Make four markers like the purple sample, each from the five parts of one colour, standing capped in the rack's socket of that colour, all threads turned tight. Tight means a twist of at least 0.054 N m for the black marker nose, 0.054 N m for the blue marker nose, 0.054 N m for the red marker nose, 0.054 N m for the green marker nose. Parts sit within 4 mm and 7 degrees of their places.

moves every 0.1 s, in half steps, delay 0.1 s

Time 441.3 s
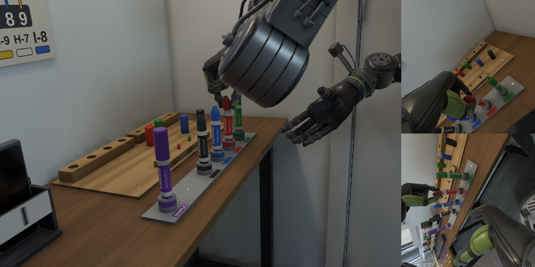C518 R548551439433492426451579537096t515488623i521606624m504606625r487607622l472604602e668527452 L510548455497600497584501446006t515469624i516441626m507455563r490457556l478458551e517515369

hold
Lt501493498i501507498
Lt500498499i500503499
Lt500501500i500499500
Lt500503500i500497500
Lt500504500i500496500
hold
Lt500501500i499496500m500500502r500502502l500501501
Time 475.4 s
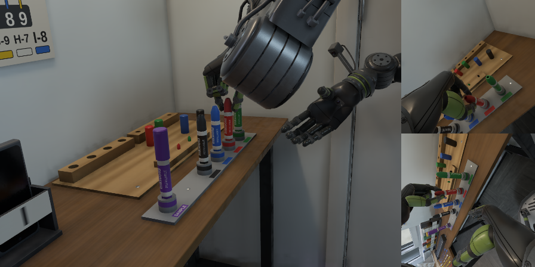C518 R548551439433492426451579537096t515488623i521606624m504606625r487607622l472604602e668527452 L510550455500600499584500446006t516469624i516440625m507456571r491459562l479460556e517515367

Li502511497
Lt497490497
Lt497489497i503511496
Lt497488497i504512496
Li504512497
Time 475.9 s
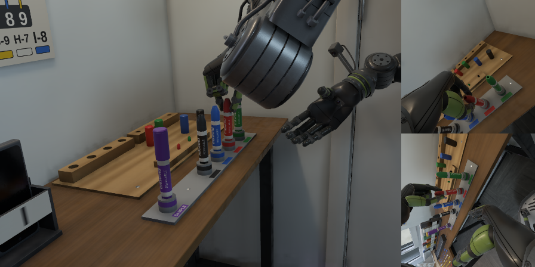C518 R548551439433492426451579537096t515488623i521606624m504606625r487607622l472604602e668527452 L510549455500600499584500446005t512469624i518441626m507456571r491459562l479460556e517515367

Lt499487498i503512497
Lt500487498i501513496
Li500512496
Lt497498500i503502499
Lt496502500i505499499
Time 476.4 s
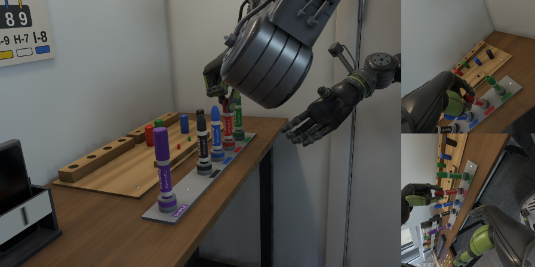C518 R548551439433492426451579537096t515488623i521606624m504606625r487607622l472604602e668527452 L510549455500600499584500446000t505464624i525445626m507456571r491459562l479460556e517515368

Lt496503500i504498500
Lt500505500i500495500
Lt506507500i493493500
Lt512507500i488493500
Lt513505500i489496500
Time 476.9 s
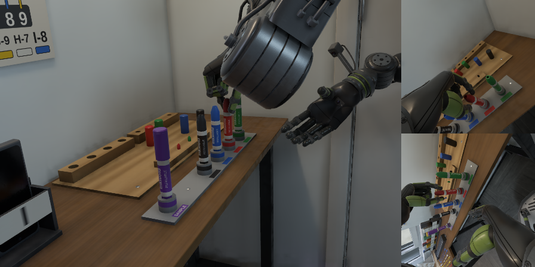C518 R548551439433492426451579537096t515488623i521606624m504606625r487607622l472604602e668527452 L510550455500600499584500446010t508472624i522438625m507456571r491459562l479460556e517515367

Lt509499500i494501500
Lt504492499i498508499
Lt501487498i501513498
Lt498489498i501512498
Lt498490498i502511497
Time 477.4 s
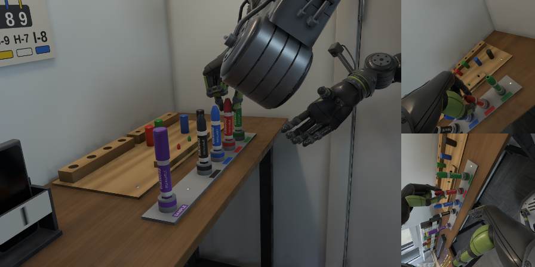C518 R548551439433492426451579537096t515488623i521606624m504606625r487607622l472604602e668527452 L510549455500600499584500446006t516469624i516441626m507456571r491459562l479460556e517515367

Lt497490497
Lt498489497i503511496
Lt498488497i504511496
Lt498487497
Lt498487498i503512497
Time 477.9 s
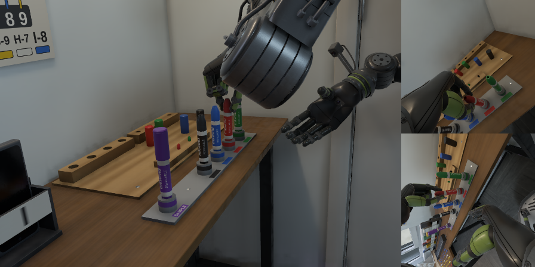C518 R548551439433492426451579537096t515488623i521606624m504606625r487607622l472604602e668527452 L510549455500600499584500446005t511469624i519442626m507456571r491459562l479460556e517515368

Lt499487498i502512497
Lt501487498
Lt497498500i503502499
Lt496500500i504500499
Lt496502500i505498500
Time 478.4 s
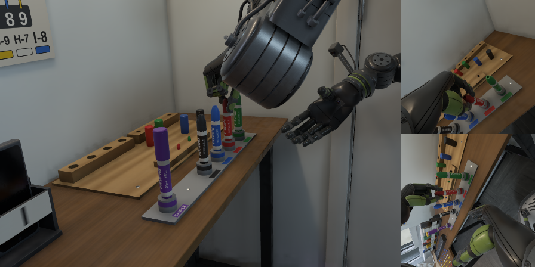C518 R548551439433492426451579537096t515488623i521606624m504606625r487607622l472604602e668527452 L510549455500600499584500446000t504465624i526445626m507456571r491459562l479460556e517515368

Lt498503500i502497500
Lt504506500i496494500
Lt511507500i490493500
Lt514506500i488494500
Lt510502500i491499500
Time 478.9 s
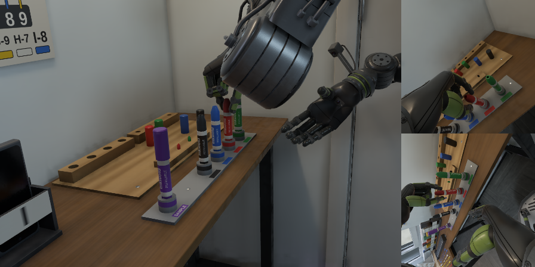C518 R548551439433492426451579537096t515488623i521606624m504606625r487607622l472604602e668527452 L510550455500600499584500446009t509471625i522438626m507456571r491459562l479460556e517515367

Lt505495499i496505499
Lt501489498i500511498
Lt501487498i502513498
Lt498490498
Li502511497
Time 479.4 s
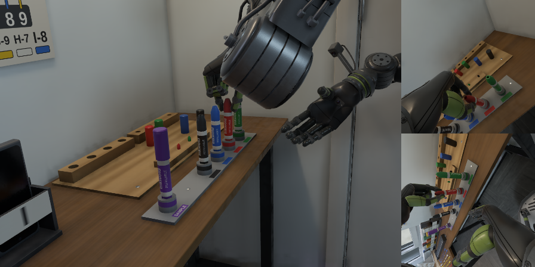C518 R548551439433492426451579537096t515488623i521606624m504606625r487607622l472604602e668527452 L510549455500600499584500446005t516469625i516440626m507456571r491459562l479460556e517515367

Lt497490497i503511496
Lt497489497
Lt497488497i504511496
Lt498487497i503512496
Lt499486498i503512497
